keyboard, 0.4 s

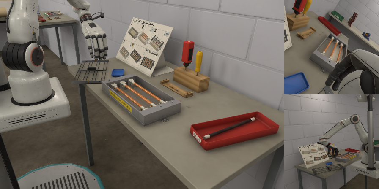R -226 393 1222, 7 99 -8, 55 -10 -83, 19, tips 21 46 177, 30 86 178, 5 87 178, -18 88 173, -39 90 155. Base. Camera 506, 0 46 89, 100 0 0

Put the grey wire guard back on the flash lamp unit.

> a56 f26 w64 e22
